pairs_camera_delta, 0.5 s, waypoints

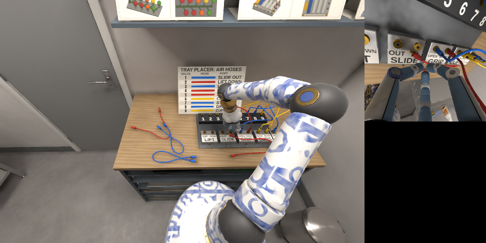R 283 37 785, 39 65 65, 89 -9 -44, 8, tips 0 -13 147, 10 6 146, -9 6 146. Base. Head 0 50. Camera 736, 0 -64 -77

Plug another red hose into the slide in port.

position x=-38 y=+42 z=-51 rotation rx=+0.6 ry=-18.7 rz=+0.4 grip=+22 thumb thumb_x=+0 thumb_y=-11 thumb_z=+0 index index_x=+10 index_y=+6 index_z=+0 middle middle_x=-10 middle_y=+6 middle_z=+1 | base forward=+0 left=+0 turn_left=+0.0
